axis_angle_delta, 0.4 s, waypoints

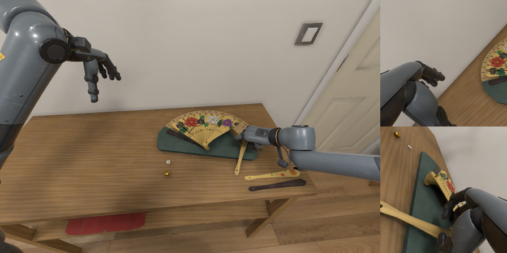R 593 -152 59, 32 10 -94, 35 91 22, 11, tips 17 27 108, 26 66 109, 6 44 75, -13 40 67. L 515 319 345, 0 0 -100, -100 0 0, 96, tips 17 13 122, 29 -106 123, 6 -107 125, -18 -107 121. Base. Head 8 45. Camera 130 12 607, 70 10 -71, 14 -99 0

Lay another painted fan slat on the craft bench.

right position: 0.8 0.3 -2.1; rotation: 0.46 -0.76 0.47 0.9; gripper: 1.2; thumb: 0.0 0.0 0.0; index: 0.0 0.0 0.0; middle: 0.0 0.0 0.0; ring: 0.0 0.0 -0.1
left position: 0.0 0.0 0.0
base: 0.0 0.0 0.0
